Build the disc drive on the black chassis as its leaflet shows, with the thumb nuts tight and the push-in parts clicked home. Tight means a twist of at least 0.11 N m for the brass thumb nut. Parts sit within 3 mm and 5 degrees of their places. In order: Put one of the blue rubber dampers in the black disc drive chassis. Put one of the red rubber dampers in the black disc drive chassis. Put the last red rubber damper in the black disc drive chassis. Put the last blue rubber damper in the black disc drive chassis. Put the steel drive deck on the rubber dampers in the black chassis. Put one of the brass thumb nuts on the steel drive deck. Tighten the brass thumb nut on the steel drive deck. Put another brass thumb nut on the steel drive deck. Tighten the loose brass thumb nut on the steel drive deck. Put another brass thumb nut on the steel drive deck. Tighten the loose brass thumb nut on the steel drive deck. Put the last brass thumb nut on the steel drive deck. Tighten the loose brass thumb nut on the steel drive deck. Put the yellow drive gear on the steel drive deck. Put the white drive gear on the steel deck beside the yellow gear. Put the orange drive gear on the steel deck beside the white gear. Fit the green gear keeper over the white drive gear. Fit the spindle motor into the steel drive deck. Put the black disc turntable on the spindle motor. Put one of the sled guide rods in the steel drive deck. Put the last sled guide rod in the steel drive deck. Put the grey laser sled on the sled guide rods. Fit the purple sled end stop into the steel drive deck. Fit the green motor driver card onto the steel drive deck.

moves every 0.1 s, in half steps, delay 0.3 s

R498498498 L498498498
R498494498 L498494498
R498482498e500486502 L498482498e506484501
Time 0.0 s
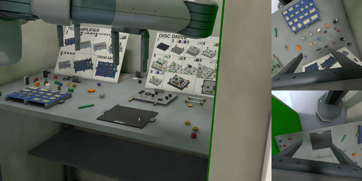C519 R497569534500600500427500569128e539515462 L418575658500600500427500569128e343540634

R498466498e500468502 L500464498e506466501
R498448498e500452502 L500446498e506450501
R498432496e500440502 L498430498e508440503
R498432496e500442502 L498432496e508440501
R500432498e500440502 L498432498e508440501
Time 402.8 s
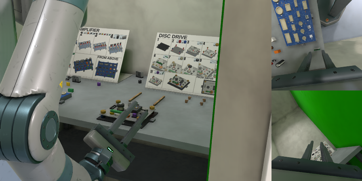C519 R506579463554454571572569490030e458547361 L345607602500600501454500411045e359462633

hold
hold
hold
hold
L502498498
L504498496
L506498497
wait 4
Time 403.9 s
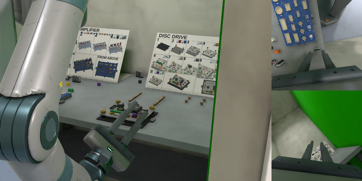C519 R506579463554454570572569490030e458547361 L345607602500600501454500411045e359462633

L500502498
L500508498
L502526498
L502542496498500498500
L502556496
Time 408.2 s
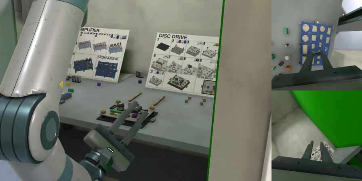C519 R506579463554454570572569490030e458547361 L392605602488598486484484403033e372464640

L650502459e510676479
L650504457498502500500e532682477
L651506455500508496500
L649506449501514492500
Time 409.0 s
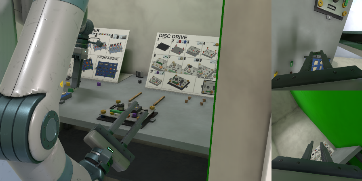C519 R506579463554454571572569490030e458547361 L439606590486597480492479403033e376511635

L620504412516530483500e642602460
L605508409518528483500e645574469
L586510415517526485500e638546480
L559514429515522487500e612526484
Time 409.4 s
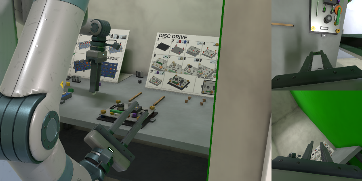C519 R506579463554454570572569490030e458547361 L463607577491599488474486404033e398539627

L535516447511516489500e581512491
L513516467507510493500e550500498
L502512482e528494502
hold
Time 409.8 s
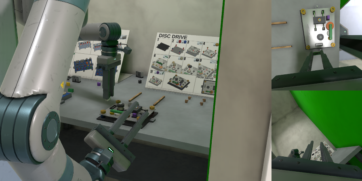C519 R506579463554454570572569490030e458547361 L475609566497600497462496408033e415545625

hold
L498500498500500500500
hold
hold
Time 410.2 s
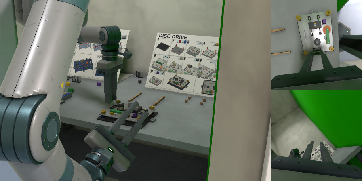C519 R506579463554454570572569490030e458547361 L477611562500600500458500409033e421544625

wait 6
L498500500
L496500502
hold
hold
hold
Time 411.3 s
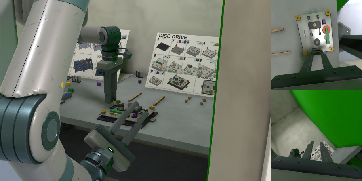C519 R506579463554454570572569490030e458547361 L477611561500600500457500409033e421544625

hold
L500498498
L504498496
L509498493
L511498491
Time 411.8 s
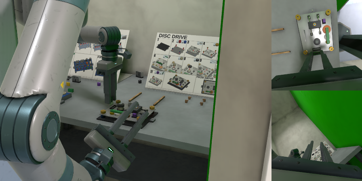C519 R506579463554454570572569490030e458547361 L477611562500600500457500409033e421544625

L511498491
L511500493
L509500495
L504502496
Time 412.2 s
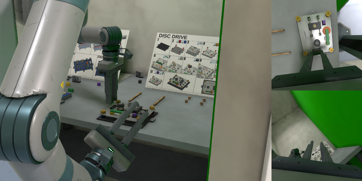C519 R506579463554454570572569490030e458547361 L478611561500600500458500409033e423545624

L502504498
L500508498
L498512498
L498514498
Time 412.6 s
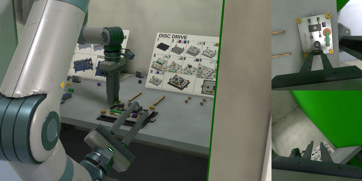C519 R506579463554454570572569490030e458547361 L480611560500600500458500409033e424546623

L498514500
L498514500
L498516500
hold
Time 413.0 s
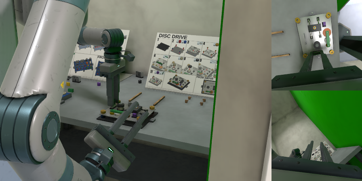C519 R506579463554454570572569490030e458547361 L480613560500600500457500410033e424546623

hold
hold
L498504498
L498500498500500500514
L498498498500500500507
